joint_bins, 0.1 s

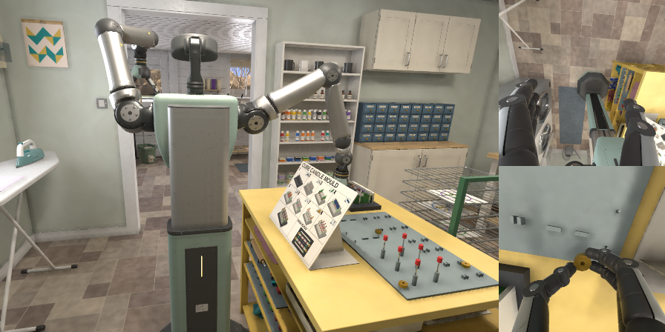R joints 16 128 -107 114 -2 12 -26, 14 -645 899, 0 0 -100, -26 96 0, 17, tips 0 -17 144, 23 14 146, 0 18 147, -23 86 142. L joints 161 17 -145 85 -84 66 -143, 509 226 1363, 0 0 -100, 0 -100 0, 126, tips 0 76 145, 23 -74 147, 0 -74 147, -23 -74 147. Torso joints 785. Base. Camera -1123 62 1432, 94 -23 -26, -23 -97 3

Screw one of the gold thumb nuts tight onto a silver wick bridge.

128 129 129 129 128 129 128 5 128 128 128 128 128 128 128 128 128 128 128 128 128 128 128 128 128 128 128 255 128 128 128 128 128 128 128 128 128 128 128 128 128 128 128 128
